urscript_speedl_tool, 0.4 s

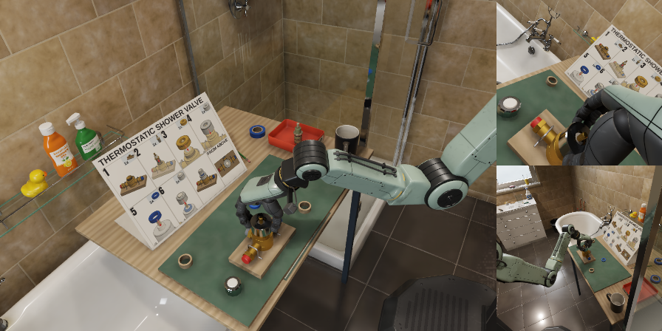R -32 758 652, 0 100 0, -91 0 42, 49, tips 20 20 148, 31 87 150, 9 89 150, -14 52 67. Camera 1691, -6 65 76, 100 9 0

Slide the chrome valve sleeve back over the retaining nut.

speedl(in_tool([0.000, 0.000, 0.017, 0.00, 0.00, 0.00]), a=5)
rq_move(179)
set_thumb([-0.003, 0.001, 0.002])
set_index([0.000, -0.002, -0.001])
set_middle([0.000, 0.000, 0.000])
set_ring([0.000, 0.000, 0.000])
